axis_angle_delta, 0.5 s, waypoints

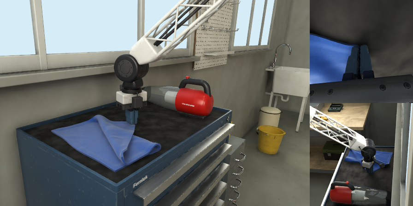R 721 195 976, 0 0 -100, -30 -95 0, 3. Camera 191 769 1267, 58 -77 -28, -79 -61 3

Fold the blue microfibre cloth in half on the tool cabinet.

position: 1.1 1.9 3.7; rotation: -0.77 0.05 0.64 0.1; gripper: 0.1
